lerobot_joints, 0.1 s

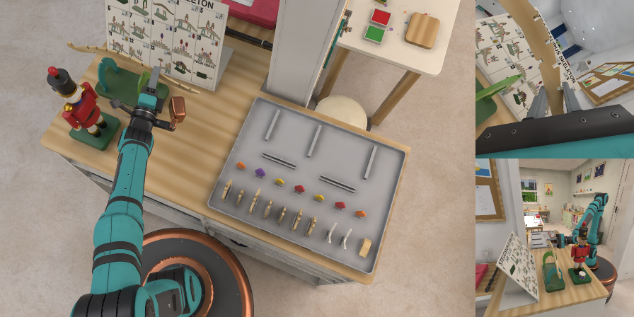R joints -34 -10 139 30 -47 84, 610 267 198, 98 21 6, 1 -30 95, 30. Base. Camera 135 -189 1146, 32 13 -94, 39 -92 1
{"j1.pos": -33.7, "j2.pos": -10.1, "j3.pos": 138.8, "j4.pos": 30.3, "j5.pos": -46.7, "j6.pos": 83.8, "grip.pos": 27, "forward.pos": 0.0, "left.pos": 0.0, "turn_left.pos": 0.0}

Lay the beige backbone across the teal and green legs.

{"j1.pos": -33.7, "j2.pos": -9.2, "j3.pos": 139.6, "j4.pos": 29.6, "j5.pos": -48.2, "j6.pos": 85.0, "grip.pos": 0, "forward.pos": 0.0, "left.pos": 0.0, "turn_left.pos": 0.0}
